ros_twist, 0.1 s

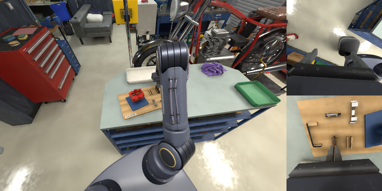R 473 -424 72, 0 1 -100, 18 98 0, 3. L 335 379 286, 0 0 -100, 0 -100 0, 110. Base. Head -30 51. Camera 38 -38 658, 54 -32 -78, -50 -87 0

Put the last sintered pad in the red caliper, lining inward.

right_twist: {linear: {x: 0.000, y: 0.000, z: 0.130}, angular: {x: -0.01, y: 0.02, z: 0.17}}
right_gripper: {position: 0.000}
left_twist: {linear: {x: 0.000, y: 0.000, z: 0.000}, angular: {x: 0.00, y: 0.00, z: 0.00}}
left_gripper: {position: 0.110}
cmd_vel: {linear: {x: 0.000, y: 0.000}, angular: {z: 0.00}}
head: {pan: 0.00, tilt: 0.00}
